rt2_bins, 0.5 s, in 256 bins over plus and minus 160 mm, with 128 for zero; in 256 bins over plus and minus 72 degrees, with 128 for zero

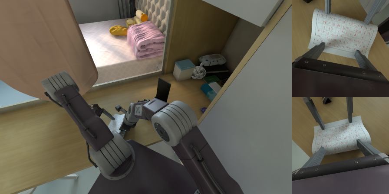R 235 301 61, -7 40 -92, 99 16 -1, 110. L 218 403 18, 10 -59 -80, -99 -16 0, 103. Camera 8 35 763, 56 27 -78, 43 -90 0

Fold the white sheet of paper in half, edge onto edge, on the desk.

0 129 118 100 107 125 128 0 128 128 128 128 128 128 15
